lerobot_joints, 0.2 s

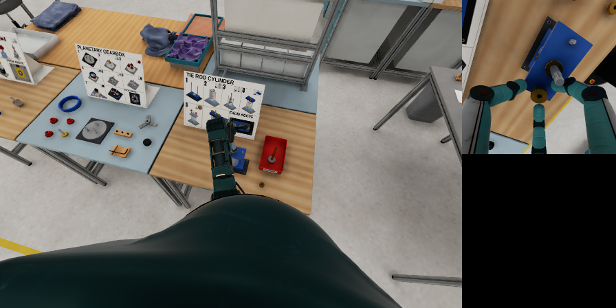R joints -20 22 79 -16 -64 -156, 550 141 960, 0 0 -100, -100 4 0, 42, tips 0 -29 153, 26 15 153, -25 14 153. Torso joints 842. Base. Camera 95 14 1720, 48 11 -87, 21 -98 0
{"j1.pos": -19.9, "j2.pos": 22.2, "j3.pos": 79.2, "j4.pos": -15.8, "j5.pos": -64.4, "j6.pos": -155.6, "grip.pos": 28, "thumb_x.pos": 0.0, "thumb_y.pos": -29.2, "thumb_z.pos": 152.6, "index_x.pos": 25.6, "index_y.pos": 14.8, "index_z.pos": 152.8, "middle_x.pos": -24.9, "middle_y.pos": 14.4, "middle_z.pos": 152.6, "t1.pos": 841.9, "forward.pos": 0.0, "left.pos": 0.0, "turn_left.pos": 0.0}

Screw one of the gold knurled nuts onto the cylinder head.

{"j1.pos": -18.9, "j2.pos": 21.5, "j3.pos": 79.7, "j4.pos": -11.4, "j5.pos": -62.3, "j6.pos": -162.5, "grip.pos": 28, "thumb_x.pos": 0.0, "thumb_y.pos": -28.9, "thumb_z.pos": 152.6, "index_x.pos": 25.9, "index_y.pos": 14.7, "index_z.pos": 152.2, "middle_x.pos": -24.6, "middle_y.pos": 14.1, "middle_z.pos": 152.3, "t1.pos": 841.9, "forward.pos": -0.1, "left.pos": 0.0, "turn_left.pos": 0.0}
